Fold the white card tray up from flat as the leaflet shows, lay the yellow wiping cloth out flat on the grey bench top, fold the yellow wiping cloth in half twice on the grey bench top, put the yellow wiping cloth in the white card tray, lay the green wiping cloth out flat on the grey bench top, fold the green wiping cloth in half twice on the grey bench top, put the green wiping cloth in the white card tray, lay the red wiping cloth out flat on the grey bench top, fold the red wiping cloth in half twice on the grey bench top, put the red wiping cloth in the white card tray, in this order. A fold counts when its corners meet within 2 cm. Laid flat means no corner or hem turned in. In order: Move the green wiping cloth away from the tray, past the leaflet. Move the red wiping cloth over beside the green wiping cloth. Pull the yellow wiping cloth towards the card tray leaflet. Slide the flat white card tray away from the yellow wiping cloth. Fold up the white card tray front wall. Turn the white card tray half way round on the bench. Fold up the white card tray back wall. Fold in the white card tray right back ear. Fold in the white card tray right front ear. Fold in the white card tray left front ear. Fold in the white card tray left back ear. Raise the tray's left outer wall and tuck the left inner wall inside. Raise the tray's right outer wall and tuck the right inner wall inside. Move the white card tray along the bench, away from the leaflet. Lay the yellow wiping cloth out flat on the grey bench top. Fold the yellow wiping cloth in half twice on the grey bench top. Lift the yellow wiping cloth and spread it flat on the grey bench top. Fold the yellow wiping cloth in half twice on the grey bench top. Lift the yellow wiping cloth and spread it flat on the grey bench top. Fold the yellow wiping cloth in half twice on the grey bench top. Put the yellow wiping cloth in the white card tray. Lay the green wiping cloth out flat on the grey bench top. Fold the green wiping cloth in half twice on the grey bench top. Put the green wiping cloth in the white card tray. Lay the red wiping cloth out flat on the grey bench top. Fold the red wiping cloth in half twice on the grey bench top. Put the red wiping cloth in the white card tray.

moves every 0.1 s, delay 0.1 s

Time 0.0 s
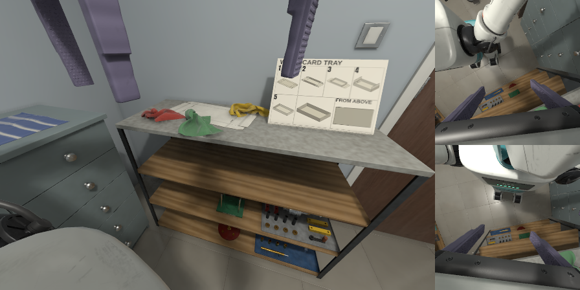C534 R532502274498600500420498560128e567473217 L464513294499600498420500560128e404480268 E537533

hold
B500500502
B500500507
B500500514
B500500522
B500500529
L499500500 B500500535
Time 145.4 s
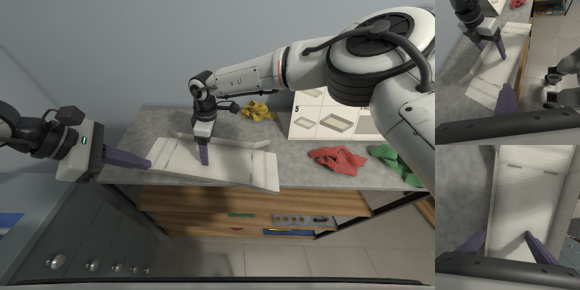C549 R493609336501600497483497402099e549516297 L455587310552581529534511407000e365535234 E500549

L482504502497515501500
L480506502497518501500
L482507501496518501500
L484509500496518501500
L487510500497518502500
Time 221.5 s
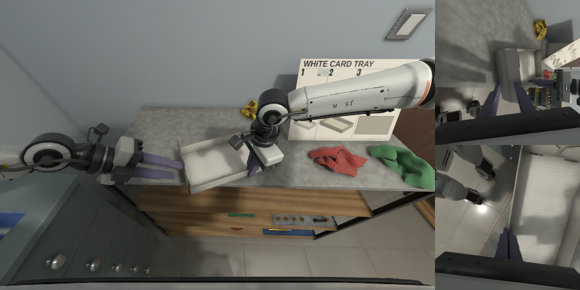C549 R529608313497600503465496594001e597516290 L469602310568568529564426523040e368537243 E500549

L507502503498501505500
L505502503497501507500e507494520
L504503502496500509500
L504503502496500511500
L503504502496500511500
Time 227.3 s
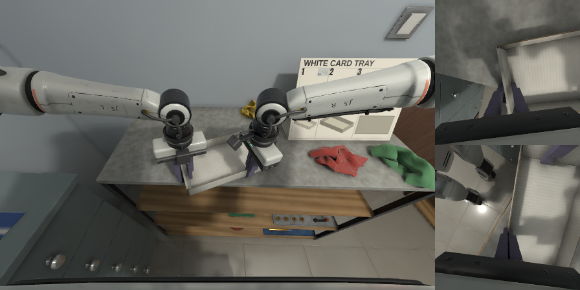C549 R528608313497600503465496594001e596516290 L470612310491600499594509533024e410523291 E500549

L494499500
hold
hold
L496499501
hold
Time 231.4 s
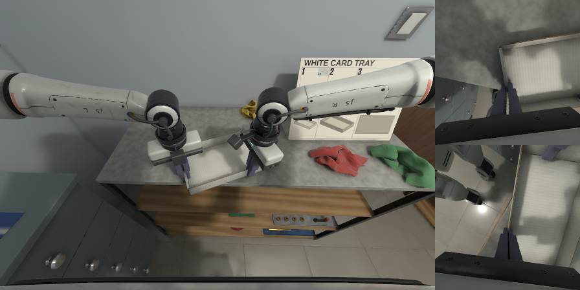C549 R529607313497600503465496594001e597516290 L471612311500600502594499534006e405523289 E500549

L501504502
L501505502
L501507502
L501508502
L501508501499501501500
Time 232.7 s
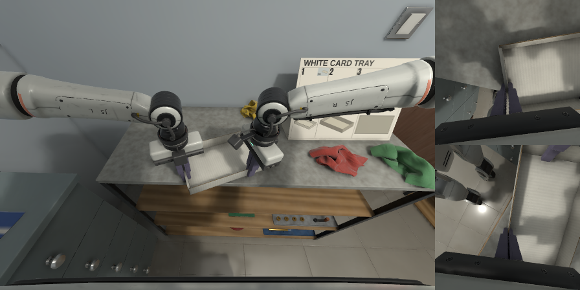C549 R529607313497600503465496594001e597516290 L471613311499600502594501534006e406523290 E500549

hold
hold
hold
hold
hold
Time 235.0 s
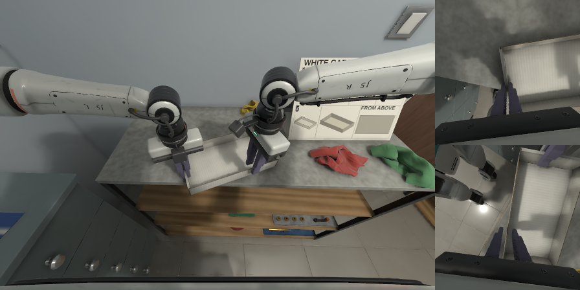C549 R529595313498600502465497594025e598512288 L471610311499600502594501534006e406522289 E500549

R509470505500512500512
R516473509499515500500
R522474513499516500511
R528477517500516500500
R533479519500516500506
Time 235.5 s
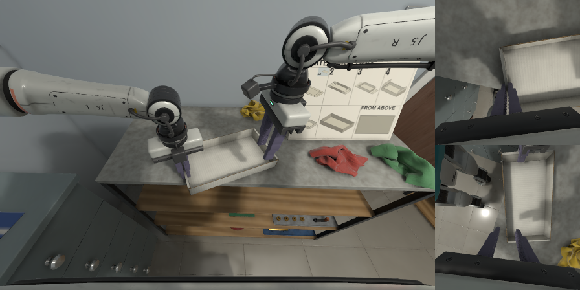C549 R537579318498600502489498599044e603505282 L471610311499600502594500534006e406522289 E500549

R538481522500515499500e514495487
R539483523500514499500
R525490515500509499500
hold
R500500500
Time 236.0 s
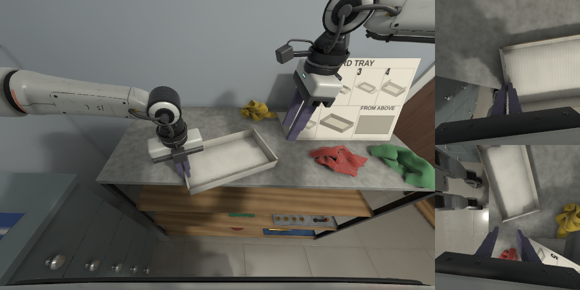C549 R554571327498600502512498599050e610504276 L471611311499600502594501534006e406522289 E500549

hold
R500500500500500500500 L500500500
L499494501
L497488503
L495488505
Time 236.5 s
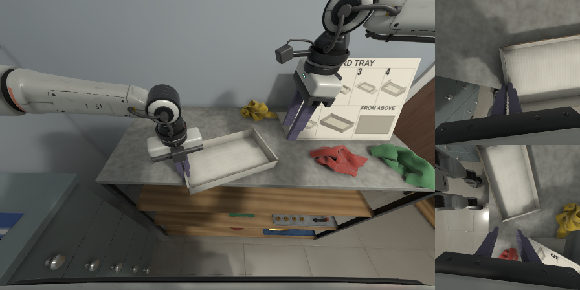C549 R554571327499600502512498599050e610504276 L471609311499600502594501533006e406522289 E500549

L493491507
L491495508500502499500
L490498508500504499500
L488499509500504500500
L487499510500504500500
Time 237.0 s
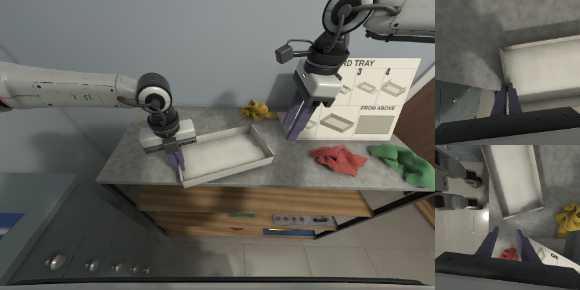C549 R554571327499600502511498599050e610504276 L467606315499600502595500531006e402521287 E500549

L485499510500504500500
L483499511501504500500
L480499511501504500500
L478499512500505500500
L476499512500505500500
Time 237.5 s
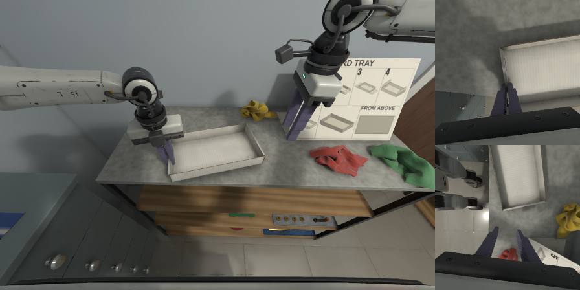C549 R554571327499600502511498599050e610504276 L457605321499600502598500522006e397521284 E500549

L475499512500504500500
L473500513501504500500
L472500514501504501500
L470500516500504501500
L469501516500504500500e492500493
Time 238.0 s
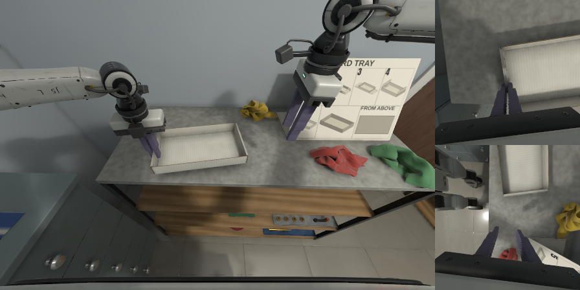C549 R554571327499600502511498599050e610504276 L443605329499600502599501514006e391523279 E500549

L467501517500504500500
L465500517501504500500
L463499516501505500500
L461499516500505500500
L459499517500504500500
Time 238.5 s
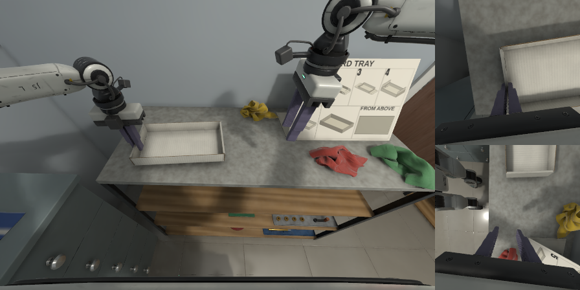C549 R554572327499600502511498599050e610504276 L424605338500600502600500505006e386524274 E500549

L457500519500504500500
L455500520501504501500
L458500519501504501500
L473500511
hold
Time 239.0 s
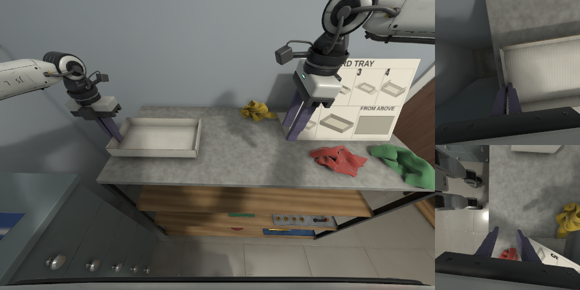C549 R554572327499600502511498599050e610504276 L403605347500600502600500498006e385527273 E500549

hold
hold
B502500500
B510500500
B525500500
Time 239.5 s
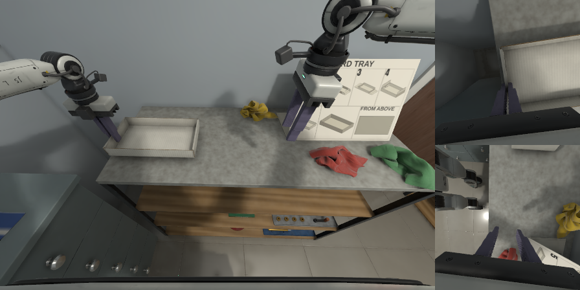C549 R554572327499600502511498599050e610504276 L400605348499600503600501498006e385527273 E500549

L500501502 B538500500
B544500500
B538500500
B524500500
hold
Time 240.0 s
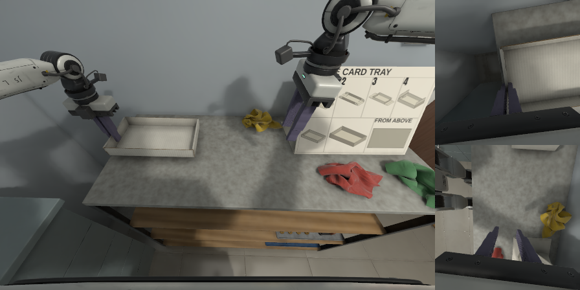C549 R554572327499600502512498599050e610504273 L400605348499600502600501498006e385527271 E500549

hold
hold
hold
hold
hold
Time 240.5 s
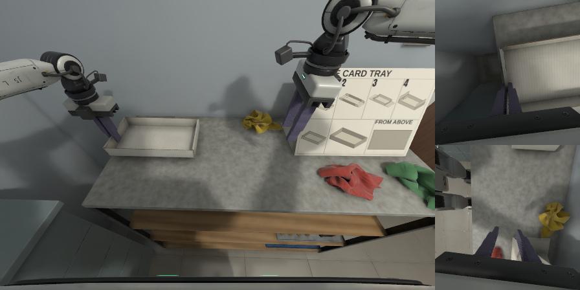C549 R554572327499600502511498599050e610504276 L400605348499600502600501498006e385527273 E500549

hold
L501504500
L502508500
L502510500
L502509500
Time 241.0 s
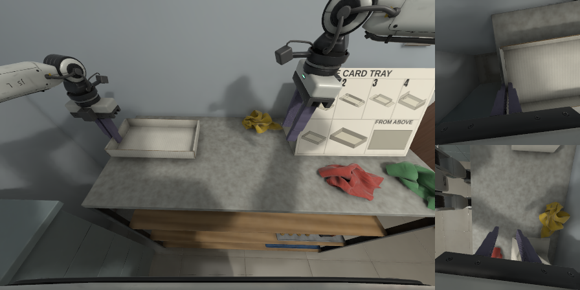C549 R554572327499600502511498599050e610504276 L401607348499600502600501498006e385528273 E500549

L501508500
L500507500500500500518
L500504500
hold
hold
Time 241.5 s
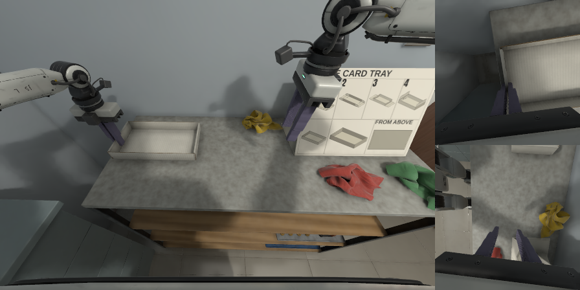C549 R554572327499600502511498599050e610504276 L401611348499600502600501498006e385529274 E500549

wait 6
L500500499
hold
hold
hold
L500483500
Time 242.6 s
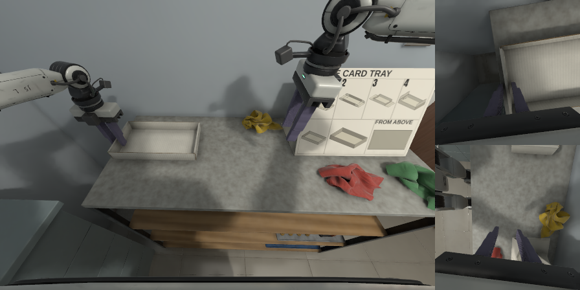C549 R554572327499600502511498599050e610504276 L401611348499600502600501498024e385529274 E500549

L501468501
L501465500
L500471499500501500500
L500477499500506500500
L501482498499512500504
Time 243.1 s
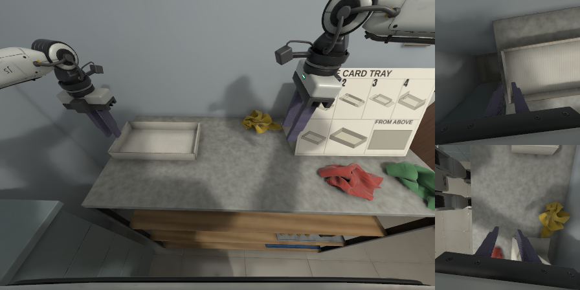C549 R554572327499600502511498599050e610504276 L401597348499600503600501497024e384525273 E500549

L504484497499515500500
L506485495500516500500
L508486494500516500500
L509486493500515500507
L511487491500515500500
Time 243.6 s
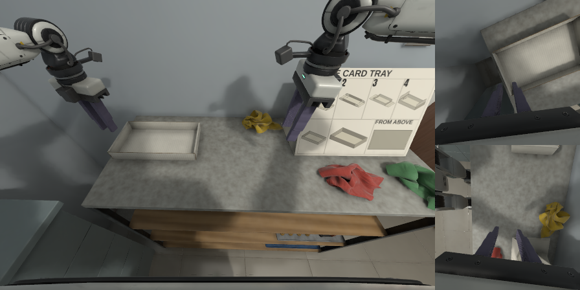C549 R554572327499600502511498599050e610504276 L405588347500600503596501471028e384522271 E500549

L513487490500515500500
L516487489500515500500
L517488487499515500503e499492497
L518490485499515500500
L520492484500515500500
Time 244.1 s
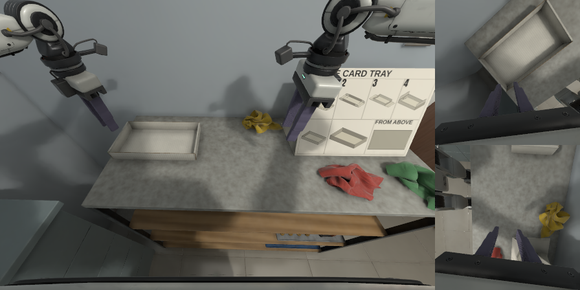C549 R554572327499600502511498599050e610504276 L413582341500600503583501445035e383519269 E500549

L521493482500515500500
L522492481499515499505
L524494480499516499500
L525496479499515500500
L526497478500515500500
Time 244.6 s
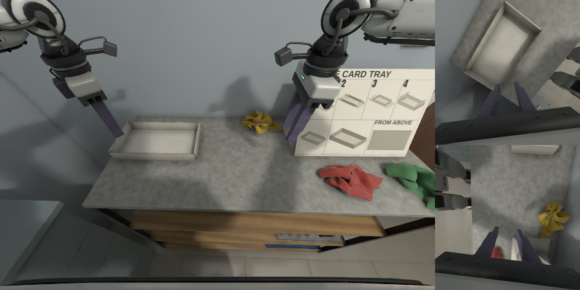C549 R554572327499600502511498599050e610504276 L427578332501600502564501423040e382518268 E500549

L526497479500514500500
L517498486499509499500
hold
L500501500
hold
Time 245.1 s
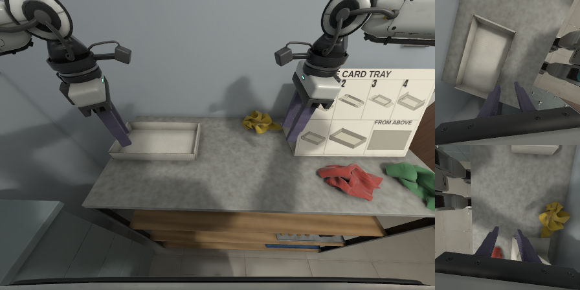C549 R554572327499600502511498599050e610504276 L437576323502600502548501412040e382517268 E500549

hold
hold
R503503521501499497500
R505507541502498493496
R506510548501498492500
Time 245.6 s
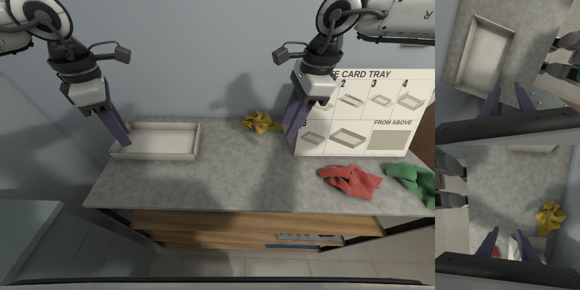C549 R555573333502600503510497599050e608504278 L437577324502600502548500412040e382517268 E500549

R506511546502498492500
R508512541503498492506
R509513538503497491494
R509514534503497491500
R507515530503497492500
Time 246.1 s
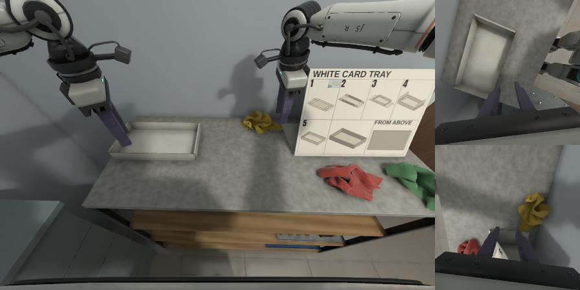C549 R558580355517598506505493600046e591509290 L437577324502600502548500412040e382517268 E500549

R507515526503498492505
R507516522503498492500
R506518518
R506520515501499498500
R507522513
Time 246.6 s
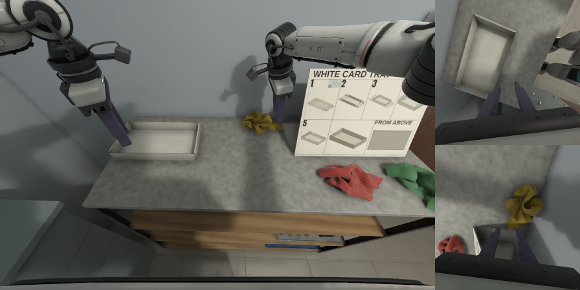C549 R561589367528596510501489599040e579516296 L437577324502600502548500412040e382517268 E500549

R507524511
R507525508
R507523506
R504514503
R501505501
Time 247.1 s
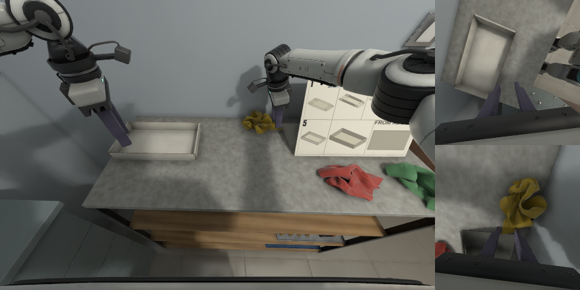C549 R565601372528595510501490599040e575525298 L437577324502600502548500412040e382517268 E500549

hold
R500500500
R500501500
R502505501
R503510502
R504513502
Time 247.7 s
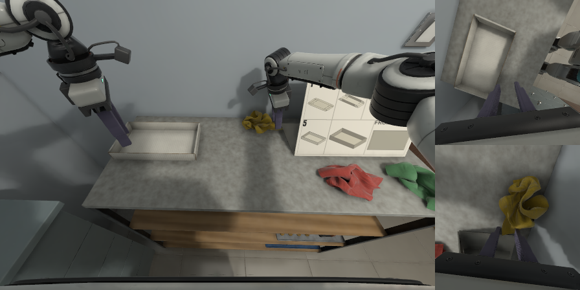C549 R565602372528595510501489599040e575526298 L437577324502600502548500412040e382517268 E500549

R504513502
R504513502
R503512501
R502507501
hold
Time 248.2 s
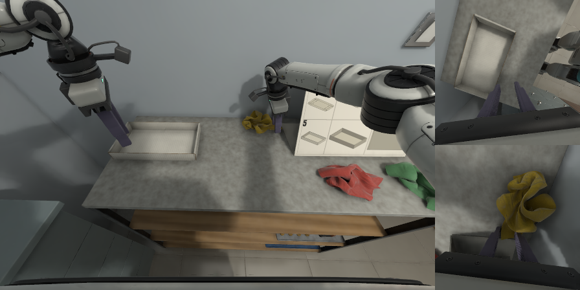C549 R567609373528595510501489599040e574531299 L437577324502600502548500412040e382517268 E500549

hold
hold
R501503500500500500494
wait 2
R501503500501500500504
hold
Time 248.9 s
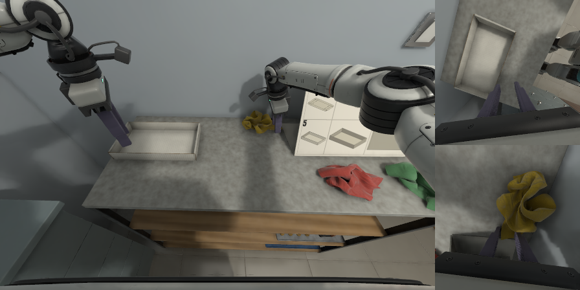C549 R567609373528596510501490599037e574531299 L437577324502600502548500412040e382517268 E500549

hold
hold
R501502502501500500490
hold
hold
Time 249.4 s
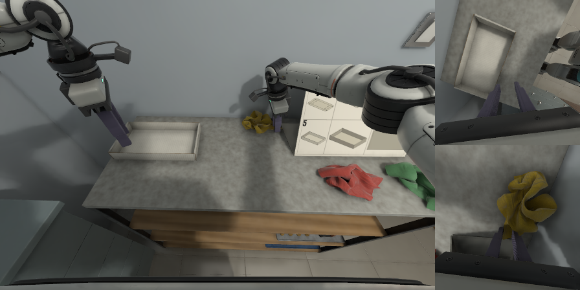C549 R567609373528596510501489599025e575531299 L437577324502600502548500412040e382517268 E500549

hold
R502502501500500500494
hold
hold
hold
R502501501501500499493
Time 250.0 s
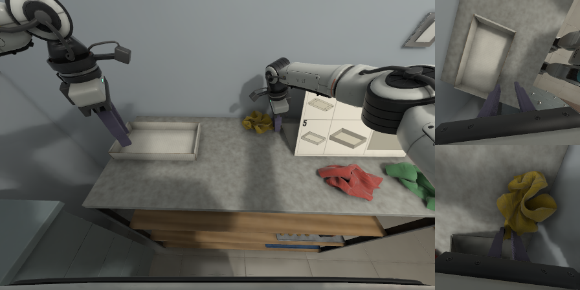C549 R567609373527596510501489599020e575531299 L437577324502600502548500412040e382517268 E500549

hold
hold
hold
R501501500500500500496
hold
hold
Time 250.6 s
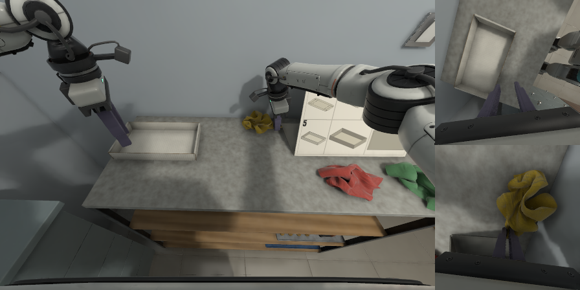C549 R568609373528595511501489599008e575531298 L437577324502600502548500412040e382517268 E500549

hold
R500500500500500500495
hold
hold
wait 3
R496488498
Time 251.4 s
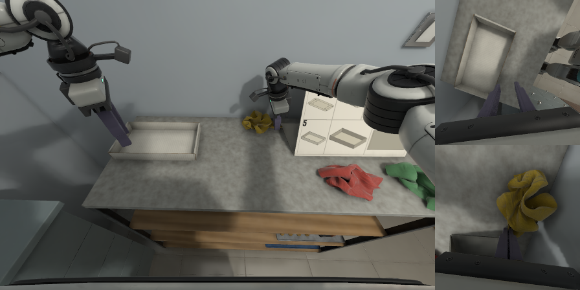C549 R568609373528595511501489599002e575530298 L437577324502600502548500412040e382517268 E500549

R493476495
R491470493
R490471492
R489472492499500501500e501480496
R488472491498500503500 Le501497499
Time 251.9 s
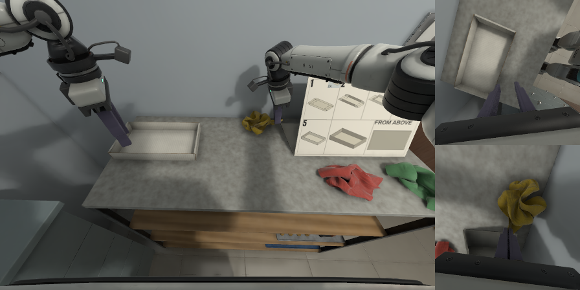C549 R563596370528595511500488599002e577523297 L437577324502600501548500412040e382517268 E500549

R487472490498500504500
R488473489499500503500
R488474489499501503500
R488474488499501504500
R487473487499500504500
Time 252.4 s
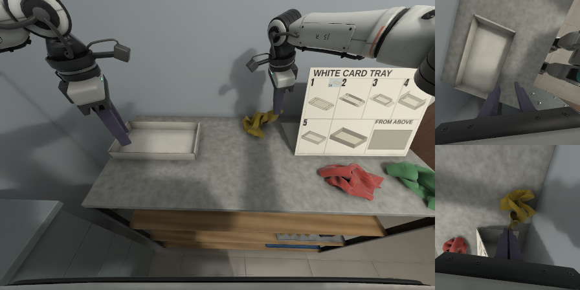C549 R557581364522597509502490600002e579513295 L437576324502600502548500412040e382515268 E500549

R487473487498500503500
R486473486498500503500
R486473486499500504500
R488474485499500504500
R487475485499500503500
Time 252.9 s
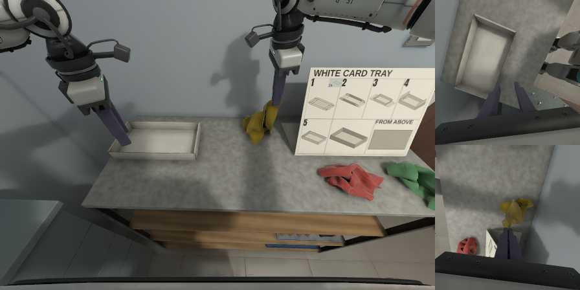C549 R550566357515599507502492600002e582505291 L437576324502600501548500412040e382515268 E500549

R487474485498500503500
R488473485498500503500e499485493
R488473484499500503500
R488474483499500503500
R488474483499500503500
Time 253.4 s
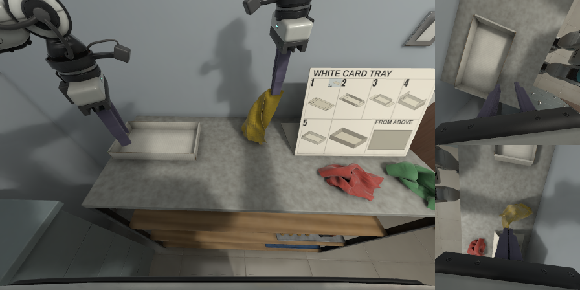C549 R543552348510599506502494600002e583498288 L437576324502600502548500412040e382515268 E500549

R488474482498500503500
R487474481498500504500
R487475480499500504500
R487475480499500503500
R487474480499500503500
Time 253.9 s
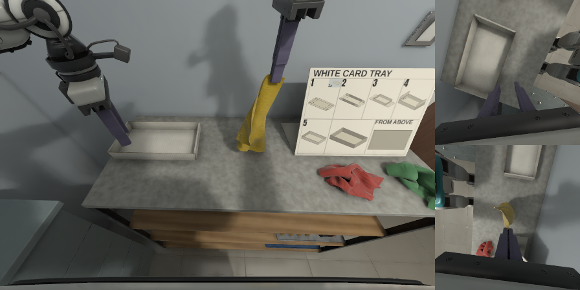C549 R537537338503600504503496600002e584492283 L437576324502600501548500412040e382516268 E500549

R486474480499500503500
R488476480498500503500
R493486487
hold
hold
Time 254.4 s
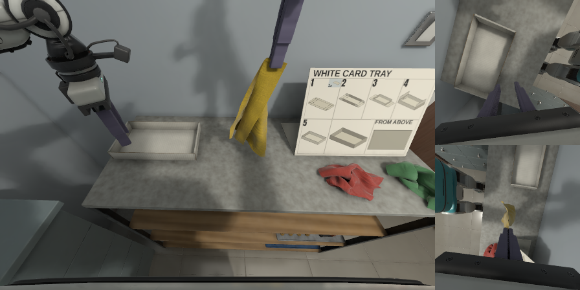C549 R531526329499600502503498600002e583486280 L437576324502600502548500412040e382516268 E500549

hold
hold
hold
hold
hold
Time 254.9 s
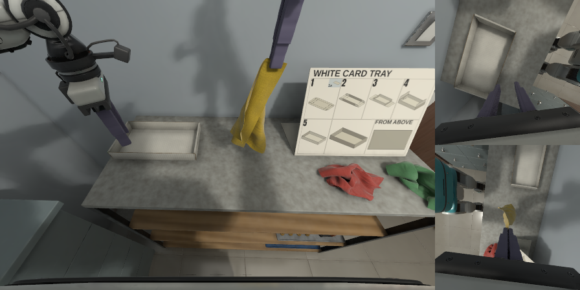C549 R531527329499600502503498600002e583487280 L437576324502600502548500412040e382515268 E500549

hold
hold
hold
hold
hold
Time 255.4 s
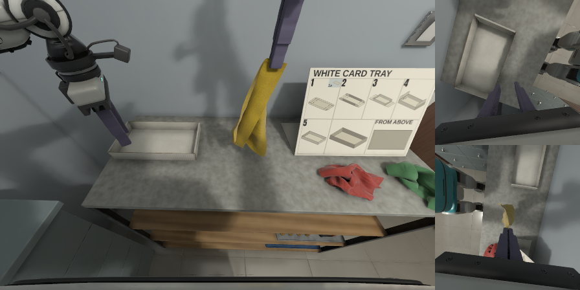C549 R531527329499600502503498600002e583487280 L437576324502600502548500412040e382515268 E500549

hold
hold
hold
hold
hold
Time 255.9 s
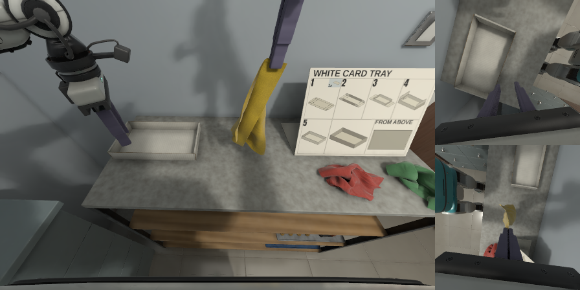C549 R531527329499600502503498600002e583487280 L437576324502600502548500412040e382515268 E500549

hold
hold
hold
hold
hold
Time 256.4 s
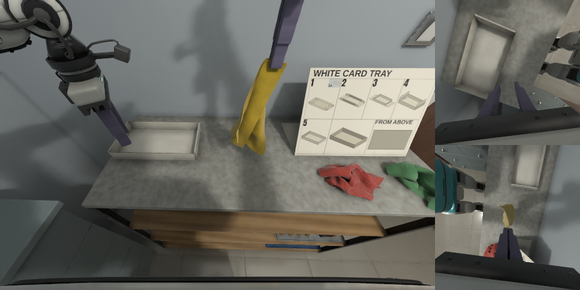C549 R531527329499600502503498600002e583487280 L437576324502600502548500412040e382515268 E500549

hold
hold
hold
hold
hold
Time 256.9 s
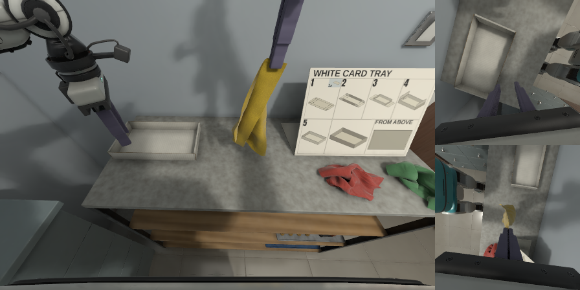C549 R531527329499600502503498600002e583487280 L437576324502600502548500412040e382515268 E500549

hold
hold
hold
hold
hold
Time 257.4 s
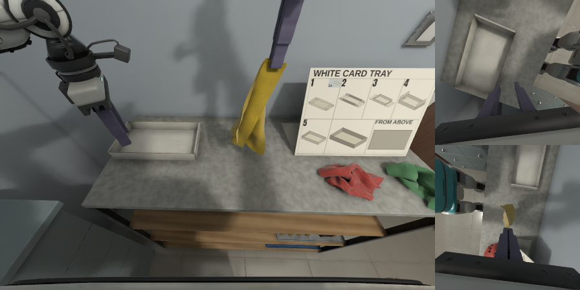C549 R531527329499600502503498600002e583487280 L437576324502600502548500412040e382515268 E500549

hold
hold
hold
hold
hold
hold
